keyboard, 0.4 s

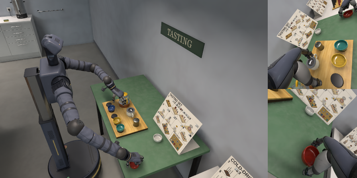R 1 1159 781, 0 100 0, 89 0 45, 82, tips 15 -2 125, 23 96 126, 7 95 126, -10 40 66, -22 39 60. L -130 1002 1261, 1 100 0, -92 1 39, 81, tips 15 1 125, 24 -95 126, 6 -95 125, -10 -41 66, -21 -39 59. Base. Camera 1186, 0 56 83, 100 0 0

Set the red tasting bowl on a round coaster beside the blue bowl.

R> f1 x34 thumb 0 7 0 index 0 -6 0 middle 0 -6 0 L> d14 r48 w76
